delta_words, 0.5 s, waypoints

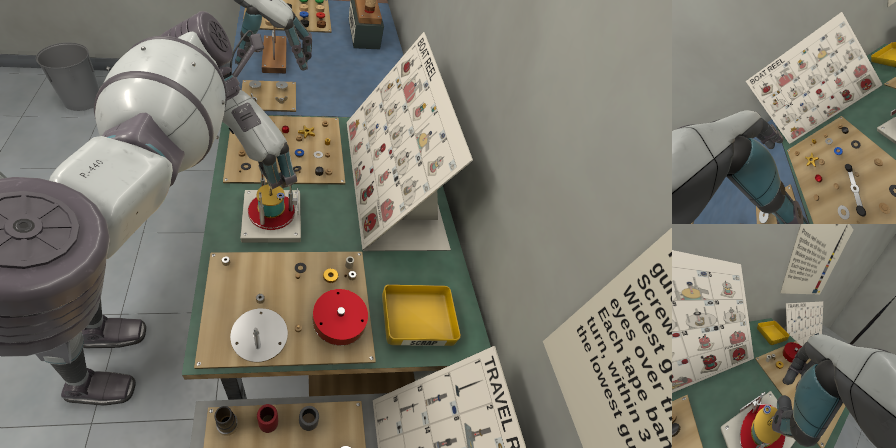R -68 579 574, 16 98 12, 58 0 -82, 10, tips 24 37 134, 26 80 136, 9 54 93. L -102 540 901, -1 100 0, -100 -1 -6, 119, tips 21 14 152, 30 -130 154, 6 -130 154. Base. Camera 728, 6 78 62, 100 -8 0

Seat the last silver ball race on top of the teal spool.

R right 2 down 43 away 16 tipnear 5 cw 15 tipleft 9 close 1t500500500i500500500m500500500 L near 1 ccw 1 B500500500
